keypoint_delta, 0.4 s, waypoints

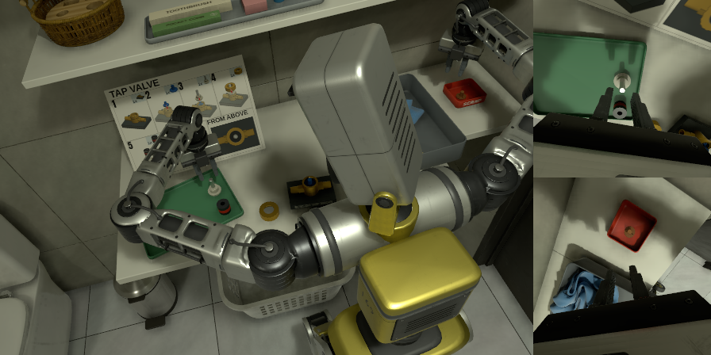R 459 780 1019, 5 99 16, 82 5 -57, 26. L -284 839 747, 0 100 0, 95 0 31, 32. Base. Camera 931, -10 76 64, 99 14 0

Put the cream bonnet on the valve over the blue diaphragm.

R500500500 L500545502500500501500499501 B500500500
